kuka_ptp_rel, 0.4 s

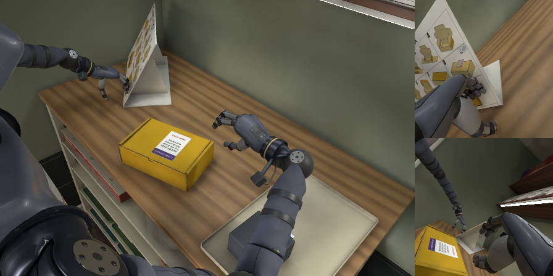R joints 43 17 -26 77 114 -72 -68, 556 2 1086, -3 79 -62, -2 62 79, 43, tips 15 18 124, 24 76 126, 6 76 126, -10 41 66, -21 39 59. L joints 81 81 -107 72 140 -27 -57, 540 568 936, 17 -4 -98, -95 25 -18, 62, tips 15 -8 124, 21 -85 125, 4 -86 125, -12 -86 122, -28 -88 109. Torso joints 755. Base. Camera 64 -452 1653, 52 54 -66, 74 -67 3

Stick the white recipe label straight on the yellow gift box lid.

R: PTP_REL {A1 -0.12, A2 -0.03, A3 -0.01, A4 -0.08, A5 -0.01, A6 -0.02, A7 -0.20}
R: GRIP(43.4)
L: PTP_REL {A1 2.51, A2 -0.87, A3 -3.36, A4 0.82, A5 0.22, A6 2.37, A7 1.48}
L: GRIP(62.7)
SET_torso({t1 1.5})
